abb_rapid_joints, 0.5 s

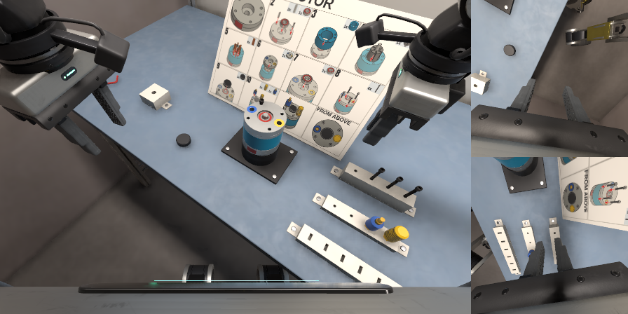R joints 94 65 -86 129 -84 95 4, 339 -236 164, 1 0 -100, 86 -51 0, 20. L joints 107 60 -93 132 -76 93 -38, 313 199 195, 0 0 -100, -93 36 0, 50. Torso joints 382. Base. Head 0 57. Camera 110 0 441, 54 0 -84, 0 -100 0
T_ROB_R: MoveAbsJ [93.9,65.3,-86.1,128.6,-84.2,94.6,4.2], vmax, fine, tool0;
T_ROB_R: g_MoveTo 19.7;
T_ROB_L: MoveAbsJ [106.7,59.5,-92.5,132.4,-75.5,93.0,-38.2], vmax, fine, tool0;
T_ROB_L: g_MoveTo 50.1;
Set_torso [381.6];
Set_base [0.0,0.0,0.0];
Set_head [0.0,57.3];

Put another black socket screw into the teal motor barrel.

T_ROB_R: MoveAbsJ [87.4,79.2,-88.5,132.7,-91.3,89.7,-5.9], vmax, fine, tool0;
T_ROB_R: g_MoveTo 22.3;
T_ROB_L: MoveAbsJ [106.8,59.5,-92.5,132.4,-75.6,93.0,-38.1], vmax, fine, tool0;
Set_base [0.1,0.0,0.0];
Set_head [0.0,57.2];
